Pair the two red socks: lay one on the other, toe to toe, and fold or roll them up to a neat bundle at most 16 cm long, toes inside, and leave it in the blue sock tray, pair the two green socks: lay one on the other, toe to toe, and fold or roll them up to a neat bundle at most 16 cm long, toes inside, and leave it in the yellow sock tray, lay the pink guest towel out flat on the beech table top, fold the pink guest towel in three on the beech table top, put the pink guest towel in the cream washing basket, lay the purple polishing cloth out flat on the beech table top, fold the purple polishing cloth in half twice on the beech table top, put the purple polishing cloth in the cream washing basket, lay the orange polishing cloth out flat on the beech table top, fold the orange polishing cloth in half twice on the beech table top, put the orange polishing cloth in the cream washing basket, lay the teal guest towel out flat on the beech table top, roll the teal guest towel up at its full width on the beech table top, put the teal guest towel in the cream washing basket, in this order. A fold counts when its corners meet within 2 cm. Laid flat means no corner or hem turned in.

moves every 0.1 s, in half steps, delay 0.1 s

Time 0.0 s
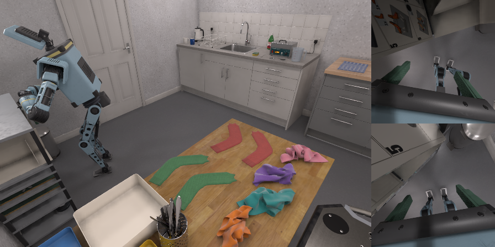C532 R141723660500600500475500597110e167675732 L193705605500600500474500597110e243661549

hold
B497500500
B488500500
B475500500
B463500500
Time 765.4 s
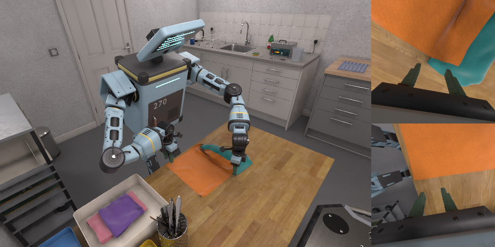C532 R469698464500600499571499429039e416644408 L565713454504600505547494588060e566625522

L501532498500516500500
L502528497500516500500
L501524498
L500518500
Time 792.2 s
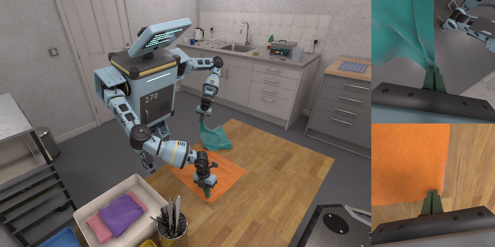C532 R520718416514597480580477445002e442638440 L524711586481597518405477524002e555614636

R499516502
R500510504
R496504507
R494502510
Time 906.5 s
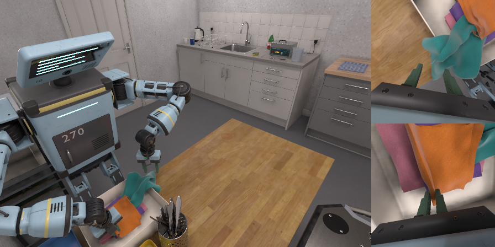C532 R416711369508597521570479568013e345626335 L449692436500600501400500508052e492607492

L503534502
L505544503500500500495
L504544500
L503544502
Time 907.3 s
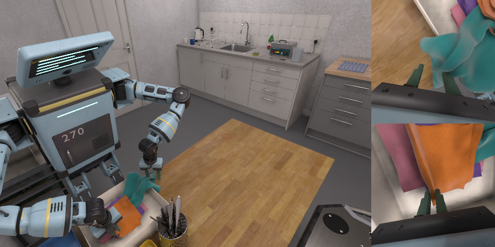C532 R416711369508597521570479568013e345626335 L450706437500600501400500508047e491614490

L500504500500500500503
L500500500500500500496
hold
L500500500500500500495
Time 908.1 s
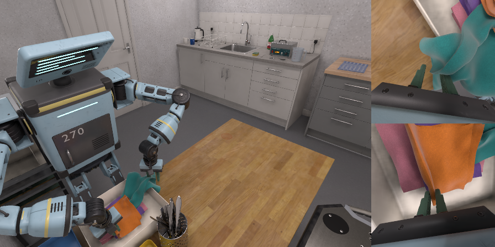C532 R416711369508597521570479568013e345626335 L450708437500600501400500508036e491615490

hold
hold
L500500500500500500495
hold
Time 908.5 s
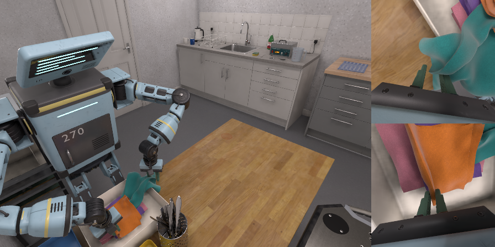C532 R416711369508597521570479568013e345626335 L450708437500600501400500508032e491615490

L500500500500500500495
hold
L500500500500500500495
hold
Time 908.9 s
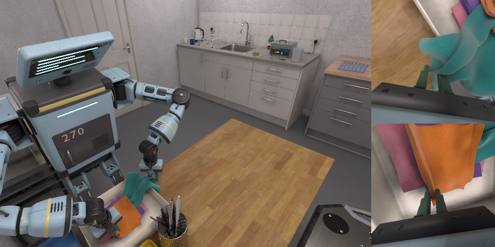C532 R416711369508597521570479568013e345626335 L450708437500600501400500508022e491615490

L500500500500500500497
hold
L500500500500500500495
hold
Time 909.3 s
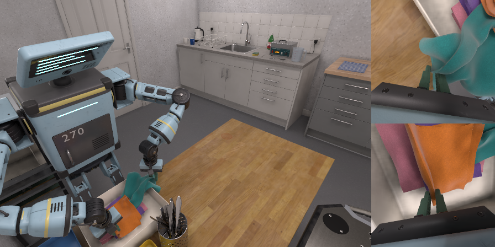C532 R416711369508597521570479568013e345626335 L450708437500600501400500508014e491615490

L500500500500500500497
hold
L500500500500500500497
hold
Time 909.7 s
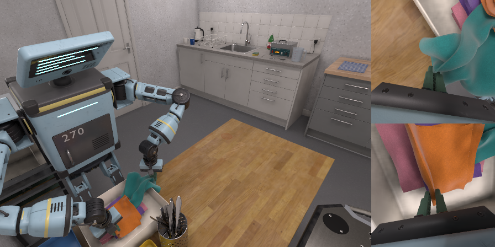C532 R416711369508597521570479568013e345626335 L450708437500600501400500508003e491615490

hold
L500500500500500500504
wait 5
R500498500500500500514
R498498499500500500529
R497496498
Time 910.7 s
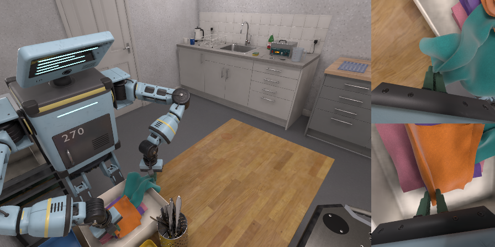C532 R416711369508597521570479568022e345626335 L450708437500600501400500508002e491615490

R494494494500500500510
R496484495
R497472498e496478491
R498454503
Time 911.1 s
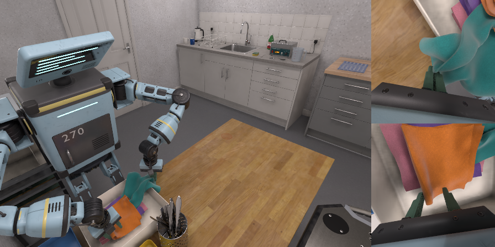C532 R415709368508597521570479568046e344625335 L450708437500600501400500508002e491615490

R499442509500500500490
R504434516 L500498500
R507436525500500500481
R510442538
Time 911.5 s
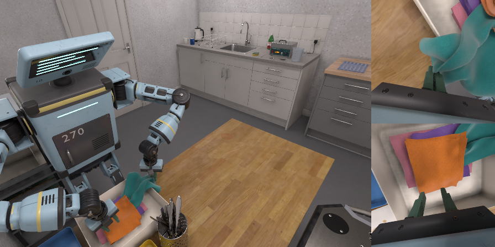C532 R415698370509597521570479568036e343619333 L450708437500600501400500508002e491615490

R512454544
R508476530
R503492511
hold
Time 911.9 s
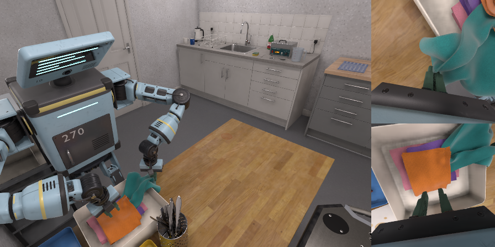C532 R417688377509597520570479568026e346615333 L450708437500600501400500508002e491615490

hold
hold
hold
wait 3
R495512529497514505488e519498507
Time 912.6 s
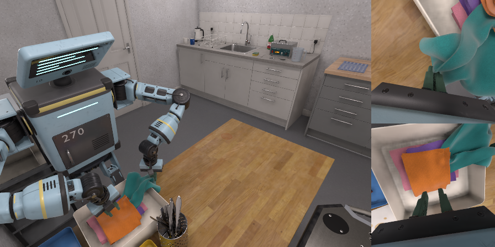C532 R417688377509597521570479568026e346615333 L450708437500600501400500508002e491615490

R490524561493530508481
R490534582491534508500
R489542586492532507474
R490550577493530505500
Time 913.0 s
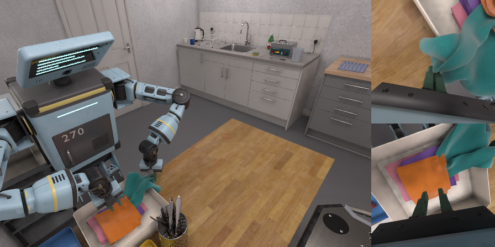C532 R416692388507599515581485556026e353617336 L450708437500600501400500508002e491615490

R491550559493524505500
R494548538495514504500
R500542521
R502538508
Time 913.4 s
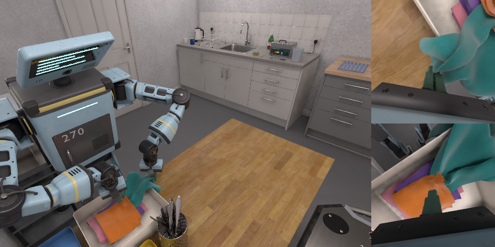C532 R414703401506599509590491542000e361625342 L450708437500600501400500508002e491615490

R501530503
R501518505
R504506509
R504502514
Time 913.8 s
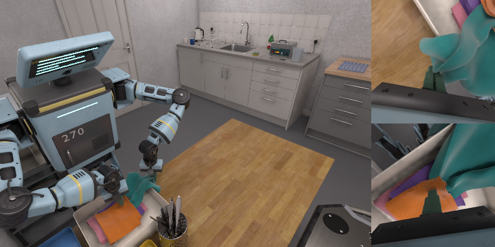C532 R414709403506599509590491542000e362629344 L450708437500600501400500508002e491615490

R504500514
R502498513
R503496511
R503486506
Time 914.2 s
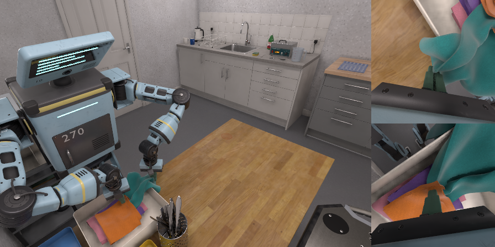C532 R415709406506599509590491542000e364630346 L450708437500600501400500508002e491615490

R502474501
R502454492
R503440483500500500514
R504442472500500500507e491456479
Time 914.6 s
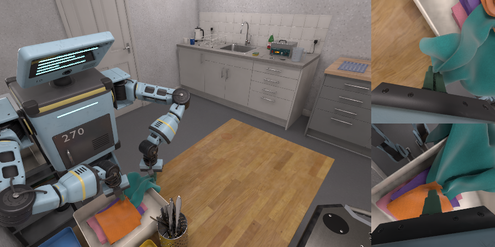C532 R415705406506599509590491542000e364627345 L450708437500600501400500508002e491615490

R504452465500500500505
R505456464
R508458466
R506474478
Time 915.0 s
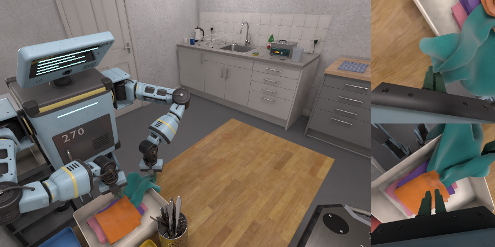C532 R416692399506599509590490542010e361619340 L450708437500600501400500508002e491615490

hold
R500500500
hold
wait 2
R490528513500500500490
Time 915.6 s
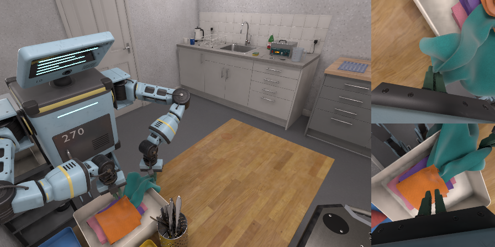C532 R417689396506599509590491542010e360617339 L450708437500600501400500508002e491615490

R480558523
R477570524
R483566518
R488560514
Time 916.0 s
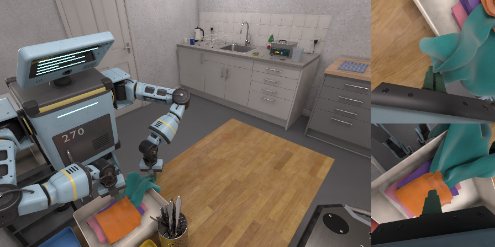C532 R414698400506599509590491542000e360623341 L450708437500600501400500508002e491615490

R495550509
R498536503
R499526502
R501514505
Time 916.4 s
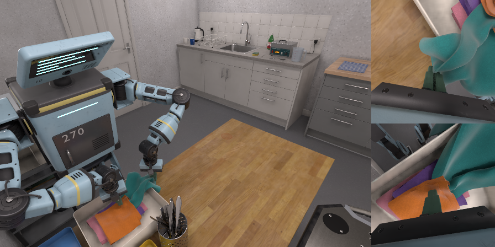C532 R412709402506599509590491542000e360630343 L450708437500600501400500508002e491615490

R506504510
R507500511
R506498513
R506498513e514496508
